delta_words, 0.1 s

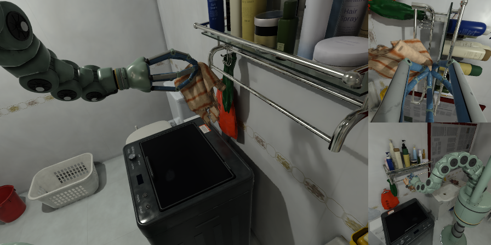R -7 229 570, 95 12 29, 29 -68 -67, 0, tips 0 -9 188, 13 -4 190, 4 5 187, -2 3 186, -5 -2 187. Camera 1612, -10 59 80, 98 17 0

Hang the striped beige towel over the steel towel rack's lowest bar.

R right 2 up 6 away 1 tipaway 3 cw 3 tipright 2 open 41t500528485i457514474m479472480r520472480l535511479
